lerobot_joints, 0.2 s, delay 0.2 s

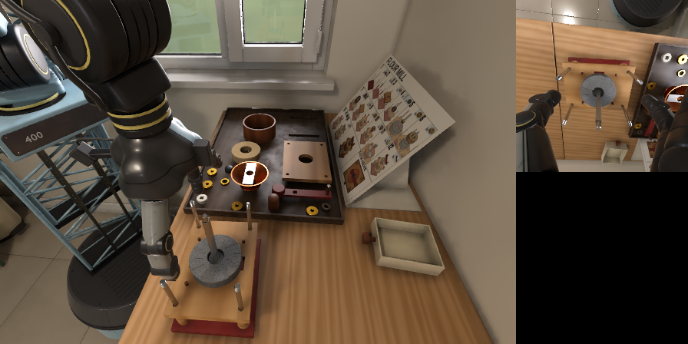R joints 28 29 33 110 -19 47 -108, 668 -17 1052, -1 3 -100, -54 84 3, 132, tips 0 -79 176, 30 125 157, 0 76 178, -30 124 157. Torso joints 555. Camera 912 -141 1364, -46 60 -66, 81 59 -3
{"j1.pos": 28.4, "j2.pos": 29.4, "j3.pos": 32.9, "j4.pos": 109.6, "j5.pos": -18.5, "j6.pos": 47.2, "j7.pos": -108.4, "grip.pos": 87, "thumb_x.pos": 0.0, "thumb_y.pos": -79.1, "thumb_z.pos": 175.8, "index_x.pos": 30.3, "index_y.pos": 125.0, "index_z.pos": 156.8, "middle_x.pos": 0.0, "middle_y.pos": 76.3, "middle_z.pos": 178.1, "ring_x.pos": -30.3, "ring_y.pos": 124.2, "ring_z.pos": 156.9, "t1.pos": 555.1}

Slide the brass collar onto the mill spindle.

{"j1.pos": 28.4, "j2.pos": 22.6, "j3.pos": 35.9, "j4.pos": 118.9, "j5.pos": -17.8, "j6.pos": 44.2, "j7.pos": -109.3, "grip.pos": 70, "thumb_x.pos": 0.0, "thumb_y.pos": -68.7, "thumb_z.pos": 176.2, "index_x.pos": 30.3, "index_y.pos": 124.9, "index_z.pos": 156.9, "middle_x.pos": 0.0, "middle_y.pos": 59.1, "middle_z.pos": 178.1, "ring_x.pos": -30.3, "ring_y.pos": 124.4, "ring_z.pos": 156.7, "t1.pos": 555.0}
